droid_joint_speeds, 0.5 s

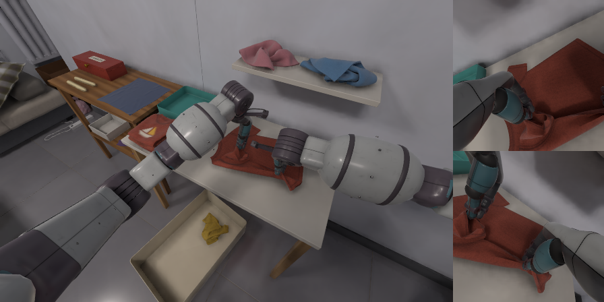R joints 93 40 -88 113 34 -88 94, 686 -92 789, -6 1 -100, 95 -32 -6, 0, tips 23 50 154, 31 64 155, 10 63 156. L joints 71 19 -40 89 32 -97 33, 776 70 799, -34 3 -94, -94 8 34, 0, tips 17 -51 153, 30 -60 153, 6 -66 154. Torso joints 430. Base. Head 12 48. Camera 216 16 1381, 66 14 -74, 21 -98 0

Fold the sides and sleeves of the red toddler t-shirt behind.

[0.06, 0.05, 0.02, -0.10, 0.21, 0.28, -0.44, 1.00, 0.000, 0.000, 0.000, 0.000, 0.000, 0.000, 0.000, 0.000, 0.000, 0.01, -0.01, 0.00, -0.04, 0.00, 0.02, -0.01, 1.00, 0.000, 0.000, 0.000, 0.000, 0.000, 0.000, 0.000, 0.000, 0.000, 0.000, 0.000, 0.000, 0.000, 0.00, 0.00]
